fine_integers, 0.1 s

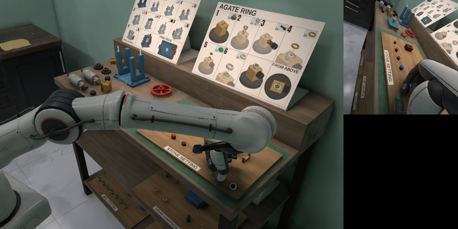R 468 -536 14, -1 1 -100, 75 66 0, 7, tips 25 46 155, 25 88 157, 8 61 105, -14 57 94, -30 56 85. Camera -127 -763 641, 70 44 -55, 53 -85 0
46828,-53582,1435,-12843,-28494,-116,728,2459,4592,15450,2507,8760,15674,843,6142,10496,-1380,5745,9387,-3043,5552,8479

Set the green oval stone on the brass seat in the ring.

46787,-53561,1184,-12852,-28488,-117,725,2470,4577,15454,2551,8765,15672,828,6143,10510,-1382,5744,9396,-3017,5555,8491
